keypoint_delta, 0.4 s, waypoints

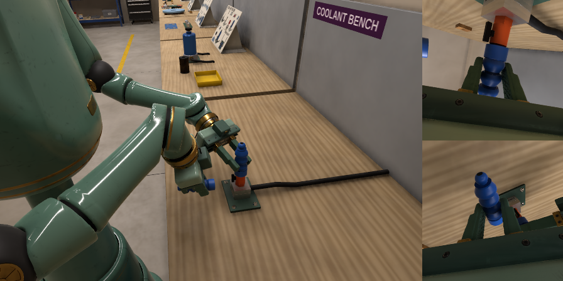R -34 424 467, 25 92 31, -14 -28 95, 25. L 61 418 539, 58 40 -71, 77 0 63, 31. Base. Camera 1388, -2 54 84, 100 3 0

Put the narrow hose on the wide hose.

R539460459471481575492485522 L500503499475500480523501519 B500500500
